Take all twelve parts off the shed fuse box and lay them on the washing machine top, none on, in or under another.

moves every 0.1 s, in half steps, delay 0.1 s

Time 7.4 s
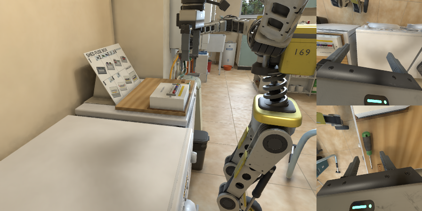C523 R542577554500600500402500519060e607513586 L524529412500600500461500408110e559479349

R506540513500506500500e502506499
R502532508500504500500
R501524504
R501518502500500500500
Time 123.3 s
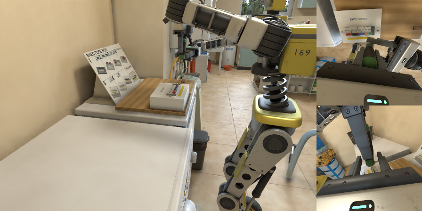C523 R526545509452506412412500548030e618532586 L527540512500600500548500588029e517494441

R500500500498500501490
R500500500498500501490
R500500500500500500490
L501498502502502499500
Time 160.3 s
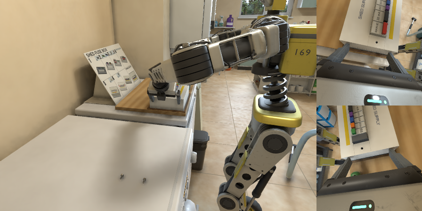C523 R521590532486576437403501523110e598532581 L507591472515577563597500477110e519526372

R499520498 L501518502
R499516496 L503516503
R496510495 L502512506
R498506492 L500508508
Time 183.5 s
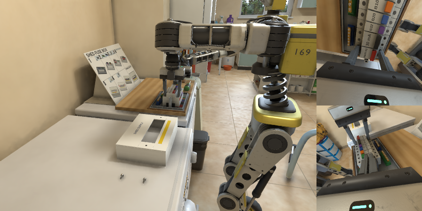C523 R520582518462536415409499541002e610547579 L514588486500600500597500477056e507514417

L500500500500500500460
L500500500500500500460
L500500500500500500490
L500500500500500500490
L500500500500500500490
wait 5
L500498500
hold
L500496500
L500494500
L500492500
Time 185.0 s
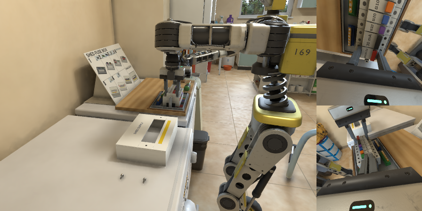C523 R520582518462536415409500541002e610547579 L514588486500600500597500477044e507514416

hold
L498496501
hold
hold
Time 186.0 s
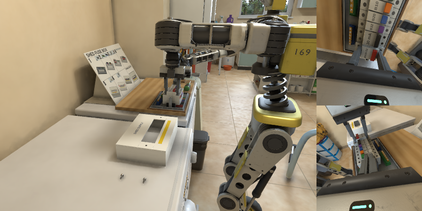C523 R520582518462536415409499541002e610547579 L514585486500600500597501477044e507513416

L498460501
L498454499
L496450493
L488452480
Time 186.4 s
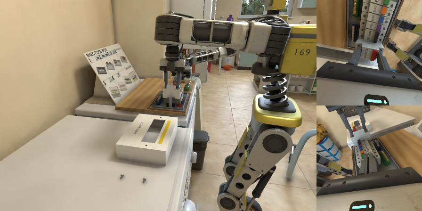C523 R520582518462536415409499541002e610547579 L514575485499600500597501477044e507508414

L479462469
L465474452
L457484435
L448494421e509494423
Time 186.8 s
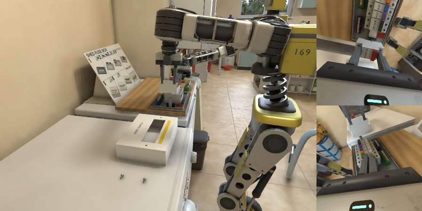C523 R520582518462536415409499541002e610547579 L509569477500600501597501477044e507505407

L444500414
L441502411
L441502409
L440504407
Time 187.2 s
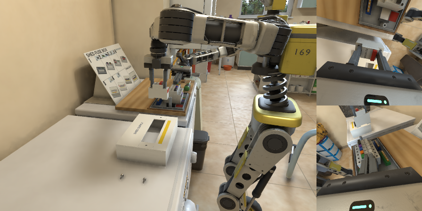C523 R520582518462536415409499541002e610547579 L495569456500600501597501477044e511506386

L441502409
L439502409
L439502409
L439502411e522504460
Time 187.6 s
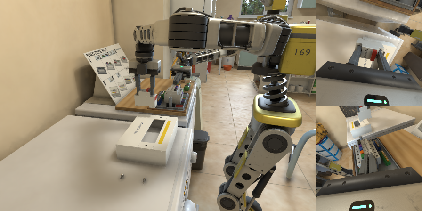C523 R520582518462536415409499541002e610547579 L483570436500600501597500477044e517509373

L441502411e520502467
L441502411498500501500e519502472
L441504409e516504477
L441504409
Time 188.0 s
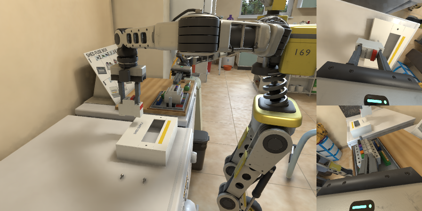C523 R520582518462536415409499541002e610547579 L470570417500600500597500477044e521509367

L441504409
L441504409
L442506413
L445512416
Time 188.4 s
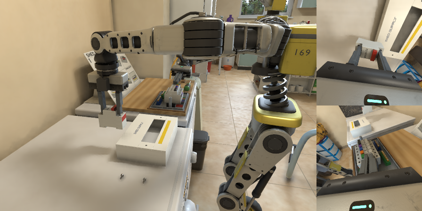C523 R520582518462536415409499541002e610547579 L458572397500600500597500477044e522511365

L449518423
L457528435
L465538450
L476548467
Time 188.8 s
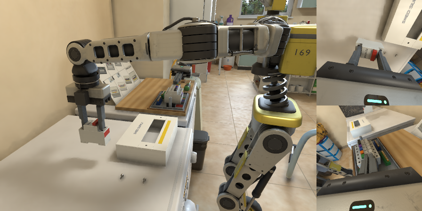C523 R520582518462536415409499541002e610547579 L449578383500600500597500477044e519514369

L486552481
L493550491
L497544497
L499534502
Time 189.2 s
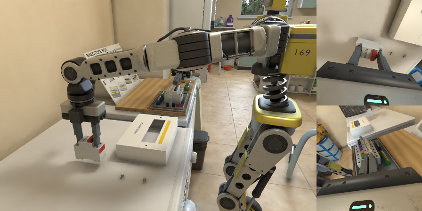C523 R520582518462536415409499541002e610547579 L447587380500600500597500477044e518518372

L499526502
L500518500
L500512500
hold
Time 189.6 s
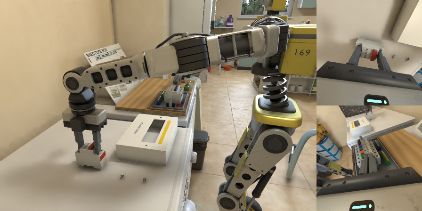C523 R520582518462536415409499541002e610547579 L447593380500600500597500477044e517521373

hold
L500500500
hold
hold
hold
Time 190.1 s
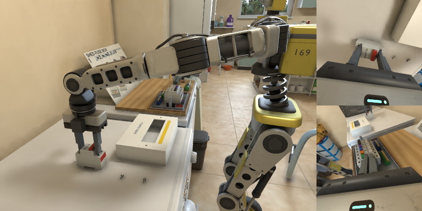C523 R520582518462536415409499541002e610547579 L447593380500600500597500477044e517521373

L498500501500500500515
hold
L501500502
hold
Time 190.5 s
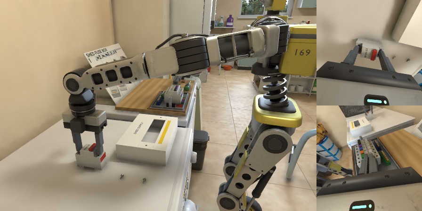C523 R520582518462536415409499541002e610547579 L447593380500600500597500477059e517521373

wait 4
L498502501
hold
hold
hold
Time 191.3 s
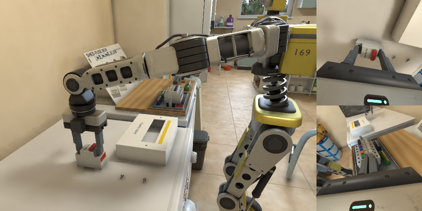C523 R520582518462536415409499541002e610547579 L447593380500600500597500477059e517521374

L500496500
L500490500
L500482500
L501474502
L505468511
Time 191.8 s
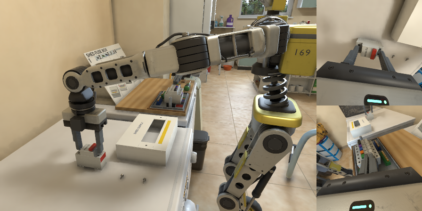C523 R520582518462536415409499541002e610547579 L447590380500600500597500477059e517520372

L513466525
L526472540e512476476
L536476554e516478477
L545484570e515484479
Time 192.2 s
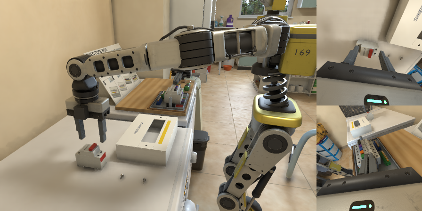C523 R520582518462536415409499541002e610547579 L450584385499600500597501477059e519516369

L551490583e509488487
L554492588
L554492588
L554492588
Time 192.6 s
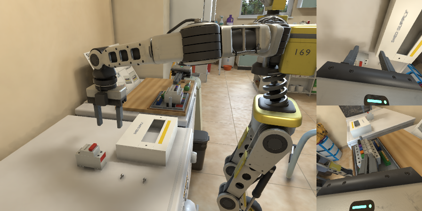C523 R520582518462536415409499541002e610547579 L462581404499600500597501477059e522513366

L555492590
L557494590
L554494588
L554494588e480488533
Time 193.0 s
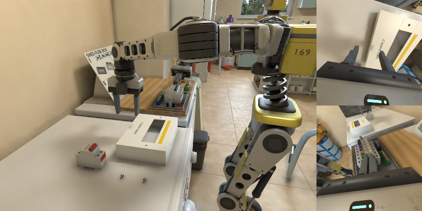C523 R520582518462536415409499541002e610547579 L472580420499600500597501477059e520512368

L554494588
L554492588
L554492588
L556494588
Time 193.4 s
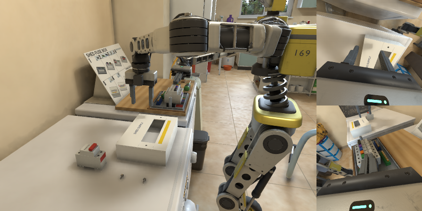C523 R520582518462536415409500541002e610547579 L485578442499600500597501477059e514510379

L556494588
L555494590
L555494590
L556494588e483492578
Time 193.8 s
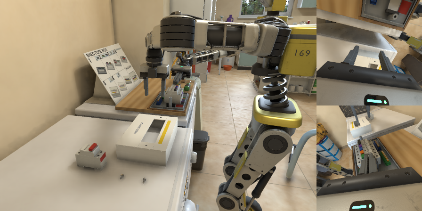C523 R520582518462536415409499541002e610547579 L497577461499600500597500477059e509510393

L556494588e487490579
L552496587e492492581
L549502584
L540506576
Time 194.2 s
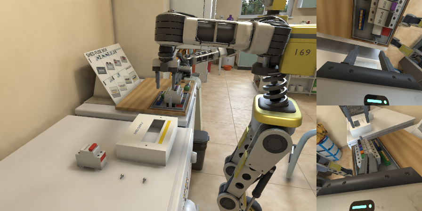C523 R520582518462536415409499541002e610547579 L509576479499600500597500477059e507508411

L534512567
L521518552
L513524538
L506524521
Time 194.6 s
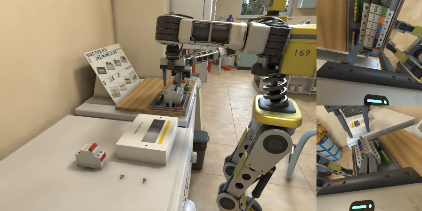C523 R520582518462536415409499541002e610547579 L515578492500600500597500477059e508511423

L501520512
L500516506
L501512502
hold
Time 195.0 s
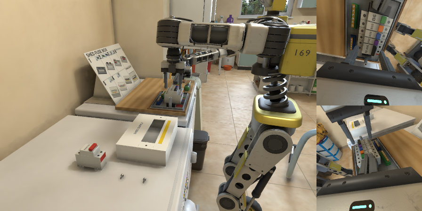C523 R520582518462536415409499541002e610547579 L516582495500600500597500477059e508513425

hold
hold
L498502501499500498497
L498506501499500498495
L498512501
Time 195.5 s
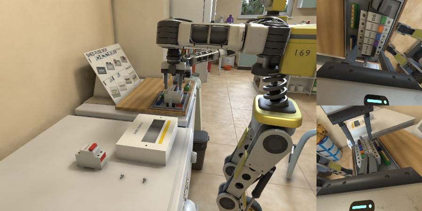C523 R520582518462536415409499541002e610547579 L516583495500600500597500477054e508513425

L498516501
L500516500
L500516500
L500514500
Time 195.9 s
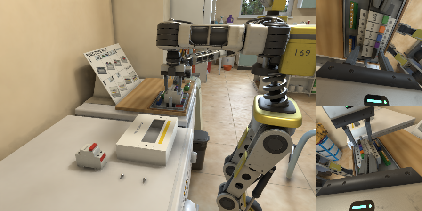C523 R520582518462536415409499541002e610547579 L516586495500600500597500477054e508514425

L498510501
hold
hold
L500500500502500499460
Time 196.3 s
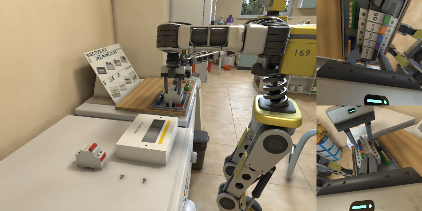C523 R520582518462536415409499541002e610547579 L516588494500600500597500477054e508515425

L500500500500500500460
L500500500500500500460
L498500501500500500490
L498500501500500500490
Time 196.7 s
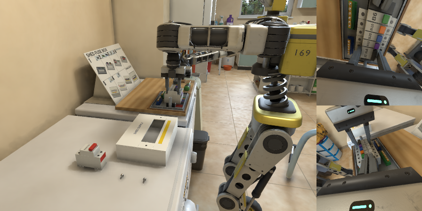C523 R520582518462536415409499541002e610547579 L516588494501600500597499477044e508516425

L498500501500500500490
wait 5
L498498501
hold
L498496501
hold
hold
L498494501
L498492501
L498494501
L500494500
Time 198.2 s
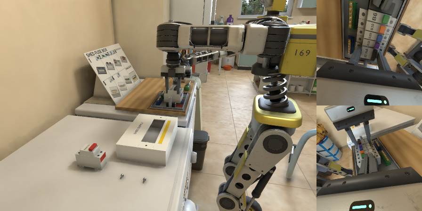C523 R520582518462536415409499541002e610547579 L516587494501600500597499477044e508515425

L501494502
L501496502
hold
hold
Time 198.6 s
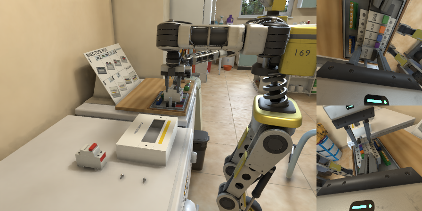C523 R520582518462536415409499541002e610547579 L516586495501600500597499477044e508515425

L500496500
L500494500
L499486498
L499476498
L498464501
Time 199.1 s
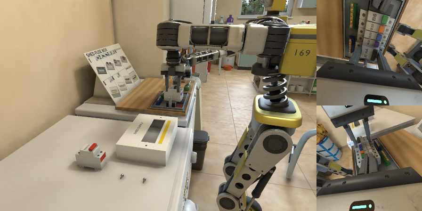C523 R520582518462536415409499541002e610547579 L516584494501600500597499476044e508514424

L498456501
L496450495
L492450488
L480460474
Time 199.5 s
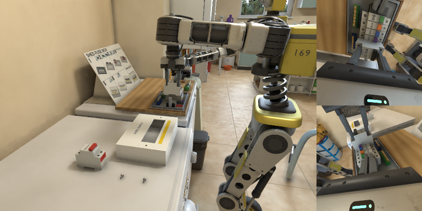C523 R520582518462536415409499541002e610547579 L515574494501600500597500476044e508508422

L470470459
L458482439e496486437
L449492423e498490421
L442500415
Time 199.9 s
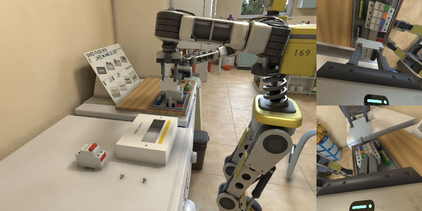C523 R520582518462536415409499541002e610547579 L508569483501600500597500477044e507506409

L441504409
L440506407
L436504408
L437502410
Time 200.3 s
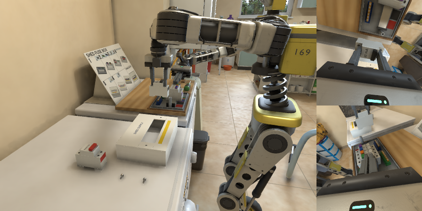C523 R520582518462536415409499541002e610547579 L496570464501600500597499476044e510507391

L437502410
L439502409
L439502409e523502448
L439504409e522500454
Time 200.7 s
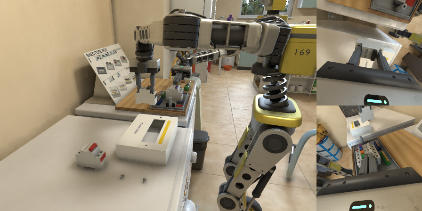C523 R520582518462536415409499541002e610547579 L482570444501600500597499476044e514509378

L437504410
L439504409
L441502409
L441502409
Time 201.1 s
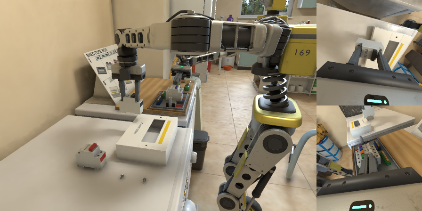C523 R520582518462536415409499541002e610547579 L471571427501600500597499476044e517510373

L441504411
L442512415
L446522422
L454532434
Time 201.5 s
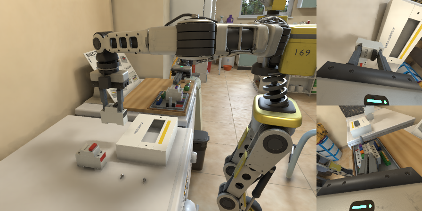C523 R520582518462536415409499541002e610547579 L457573405501600500597499477044e519513370

L463540450
L474548466
L484552480
L493550491e498512507
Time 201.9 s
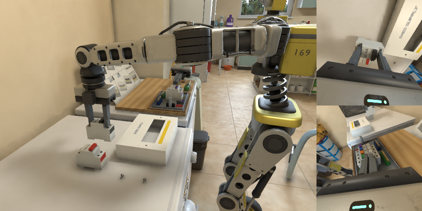C523 R520582518462536415409499541002e610547579 L450582395501600500597499477044e517517372

L498544499
L500534500
L501528502
L501518502
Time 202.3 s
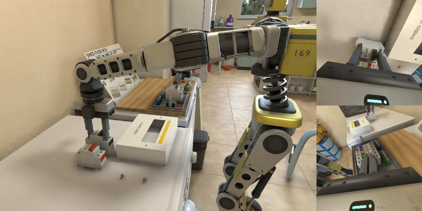C523 R520582518462536415409500541002e610547579 L450591394501600500597499477044e516519374

L501510502
L500506500
hold
hold
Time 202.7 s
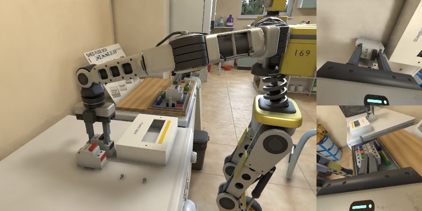C523 R520582518462536415409499541002e610547579 L450594395501600500597499477044e516520374

L498502501500500500515
hold
hold
hold
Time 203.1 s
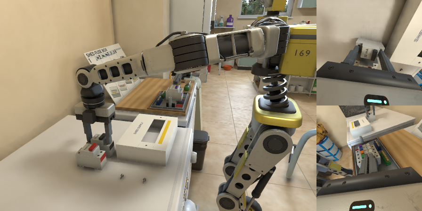C523 R520582518462536415409499541002e610547579 L450594395501600500597499477059e516520374

hold
L500502500
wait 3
L500496500
L500490500
L501480502
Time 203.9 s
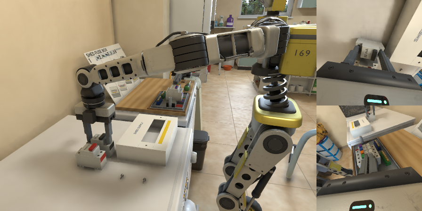C523 R520582518462536415409499541002e610547579 L450593395501600500597499477059e516520374

L501474504
L508468512
L515466525
L526468540
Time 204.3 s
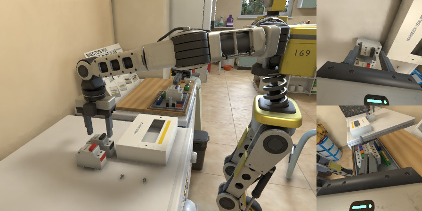C523 R520582518462536415409499541002e610547579 L452586397500600500597500477059e517517372

L535474557
L546482572
L553488583
L556490588
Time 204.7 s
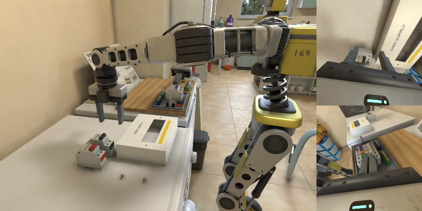C523 R520582518462536415409499541002e610547579 L460582409500600500597500477059e518515370

L557492590e493488512
L559494589e490488517
L559494589e486490525
L560494587500500500500
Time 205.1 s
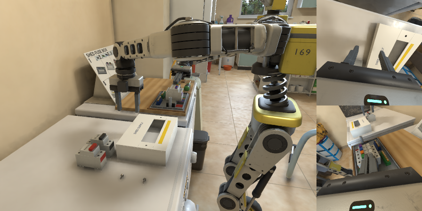C523 R520582518462536415409499541002e610547579 L474580431500600500597500477059e516513374

L558492587
L558492587
L559492589
L559492589
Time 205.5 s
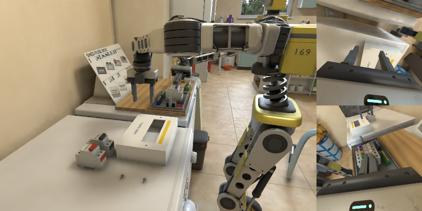C523 R520582518462536415409499541002e610547579 L486579449500600500597500477059e512512383

L558494587e480492562
L560494587e482486569
L558492587e485488573
L558492587
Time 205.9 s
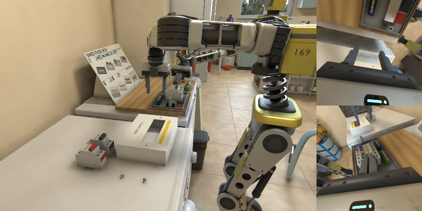C523 R520582518462536415409499541002e610547579 L497577466500600500597500477059e509510394

L556492588
L554496588
L549498586
L543504577
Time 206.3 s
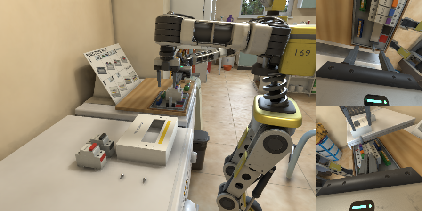C523 R520582518462536415409499541002e610547579 L510576487500600500597500477059e507509416

L534512567
L524520554
L513524540
L507524525
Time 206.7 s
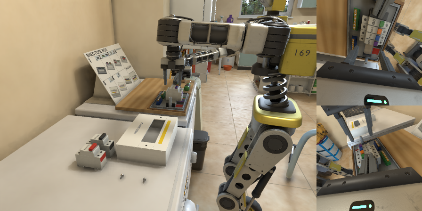C523 R520582518462536415409499541002e610547579 L516579498500600500597500477059e508511426

L504522513
L500514506
L498508501
L500504500
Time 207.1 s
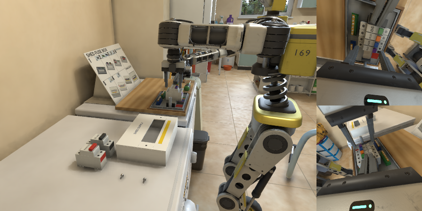C523 R520582518462536415409499541002e610547579 L517582500500600500597500477059e509514430

hold
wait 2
L500502500
L500504500500500500496
L500508500
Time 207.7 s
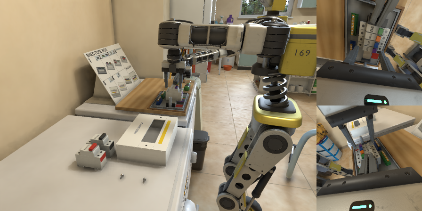C523 R520582518462536415409499541002e610547579 L517583500500600500597500477059e509514430

L500510500
L500514500
L498516501
L498514501
